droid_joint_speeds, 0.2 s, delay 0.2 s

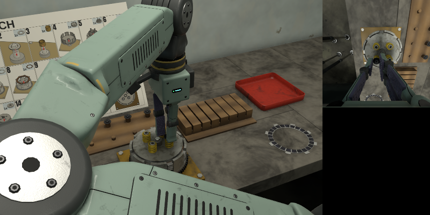R joints -67 111 73 119 64 93 -136, 614 14 118, 0 0 -100, 99 -17 0, 17. Torso joints 570. Base. Camera 167 286 538, 71 -41 -57, -51 -86 -3

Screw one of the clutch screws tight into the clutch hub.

[0.00, 0.01, -0.01, 0.00, -0.01, 0.00, 0.00, 0.86, 0.000, 0.000, 0.000, 0.00]
